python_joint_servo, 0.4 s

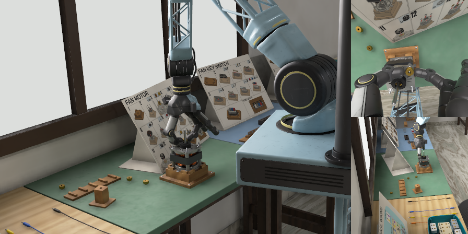R joints 12 40 -25 117 33 30 55, 549 -306 918, 0 1 -100, -43 -90 0, 21, tips 0 -23 158, 30 124 157, 0 21 160, -30 124 158. Torso joints 581. Base. Camera -184 1257 1524, 42 -86 -29, -90 -42 -6
arm.servo_j([0.206, 0.705, -0.437, 2.034, 0.576, 0.532, 0.960])
arm.gripper.move(0.021)
arm.move_thumb(0.000, -0.023, 0.158)
arm.move_index(0.030, 0.124, 0.157)
arm.move_middle(0.000, 0.021, 0.160)
arm.move_ring(-0.030, 0.124, 0.158)
torso.move(0.581)
base.move(0.000, 0.000, 0.000)

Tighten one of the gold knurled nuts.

arm.gripper.move(0.001)
arm.move_thumb(0.000, -0.020, 0.156)
arm.move_index(0.030, 0.121, 0.160)
arm.move_middle(0.000, 0.014, 0.157)
arm.move_ring(-0.030, 0.123, 0.159)
